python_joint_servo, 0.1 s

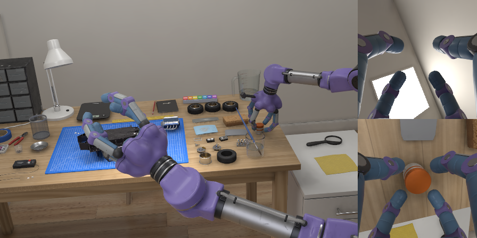R joints 53 18 30 32 -80 116, 791 -508 48, 27 -9 -96, -31 -95 1, 56, tips 0 -38 178, 38 0 179, 0 38 179, -38 0 179. L joints 19 57 80 -3 26 45, 755 607 577, 88 -17 45, 46 2 -89, 63, tips 0 43 179, 40 0 179, 0 -40 179, -39 0 179. Camera 103 1383 1010, 46 -78 -42, -87 -48 -6
right.servo_j([0.918, 0.311, 0.524, 0.563, -1.391, 2.017])
right.gripper.move(0.056)
right.move_thumb(0.000, -0.038, 0.178)
right.move_index(0.038, 0.000, 0.179)
right.move_middle(0.000, 0.038, 0.179)
right.move_ring(-0.038, 0.000, 0.179)
left.servo_j([0.331, 0.987, 1.399, -0.056, 0.458, 0.784])
left.gripper.move(0.063)
left.move_thumb(0.000, 0.043, 0.179)
left.move_index(0.040, 0.000, 0.179)
left.move_middle(0.000, -0.040, 0.179)
left.move_ring(-0.039, 0.000, 0.179)

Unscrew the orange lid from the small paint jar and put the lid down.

right.gripper.move(0.055)
right.move_thumb(0.000, -0.036, 0.179)
right.move_index(0.039, 0.000, 0.180)
right.move_middle(0.000, 0.036, 0.179)
right.move_ring(-0.037, 0.000, 0.179)
left.servo_j([0.331, 0.988, 1.400, -0.055, 0.456, 0.786])
left.gripper.move(0.055)
left.move_thumb(0.000, 0.041, 0.178)
left.move_index(0.034, 0.000, 0.177)
left.move_middle(0.000, -0.034, 0.177)
left.move_ring(-0.034, 0.000, 0.177)
